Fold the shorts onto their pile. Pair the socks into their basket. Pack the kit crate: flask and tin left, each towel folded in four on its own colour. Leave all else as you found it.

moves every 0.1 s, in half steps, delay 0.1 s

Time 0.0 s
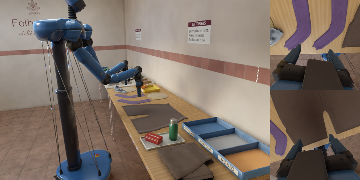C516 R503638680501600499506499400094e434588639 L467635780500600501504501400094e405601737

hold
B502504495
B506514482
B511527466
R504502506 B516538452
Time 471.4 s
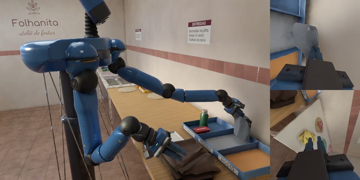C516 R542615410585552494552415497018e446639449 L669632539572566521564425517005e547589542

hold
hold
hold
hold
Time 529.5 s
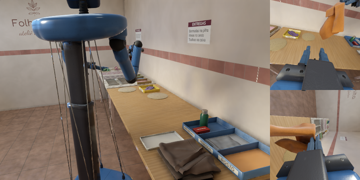C516 R480551731457546578477411540006e488588642 L413585743593531518519501402034e364599662

R501502492500482502500 L544500499498530494500
R501500490502482500500 L549502491498530494500
R501500490502482500500 L553504483498530494500
R501500490500482500500 L557502480498532494504
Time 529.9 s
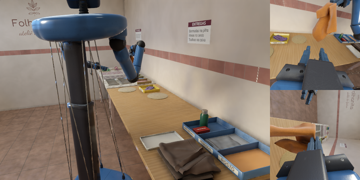C516 R480551730447545571473411536006e491587643 L423585743596527496496500400034e367595671

R503500492500482500500 L558500476498532494500
R502500494500482500500 L558498474498532494500
R500500494500482500500 L560500474498530494500
R500500494500482500500 L562502474498528494500
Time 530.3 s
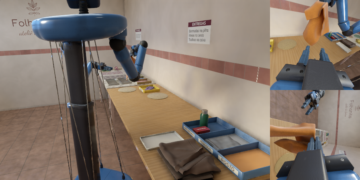C516 R480552728437545563468411532006e494585644 L436585738594522472471499404038e373591679

R501500492500484500500 L558502472498526494503
R501500492502486502500 L554498471498526494500
R500500494502488502500 L550498471498524496500
R498500494500488500500 L544496471500520496495
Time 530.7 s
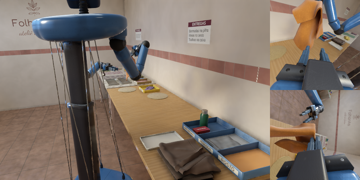C516 R480552727429544555465410527006e496583645 L449586732586517453452500412041e380586684

R500500496500490500500 L536498476500516496500
R500498498500492500500 L527500482498512498500
L515500491500506500506
L504500496500502500500
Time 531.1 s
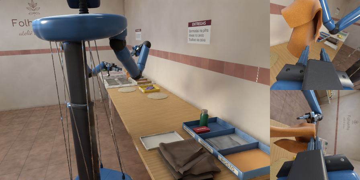C516 R481552726425544550463410524006e498581647 L457586727580514441441501419041e386582687

hold
hold
hold
L500498500
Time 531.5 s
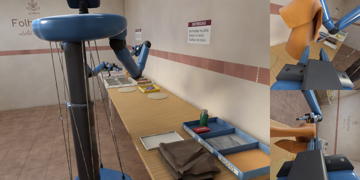C516 R480552726425544549463410524006e498581647 L458586727579514441440501420037e387582687

hold
hold
hold
hold
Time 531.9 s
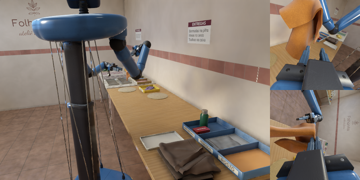C516 R481552726425544549463410524006e498581647 L458586727579514441440501420037e387582687

hold
hold
hold
hold
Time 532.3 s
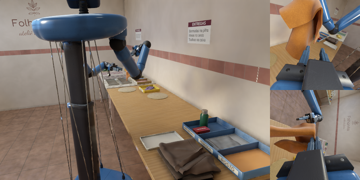C516 R480552726425544549463410524006e498581647 L458585727579514441440501420037e387582687

hold
hold
hold
hold
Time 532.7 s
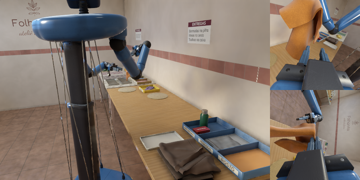C516 R481552726425544549463410524006e498581647 L458585727579514441440501420037e387582687

hold
hold
hold
hold
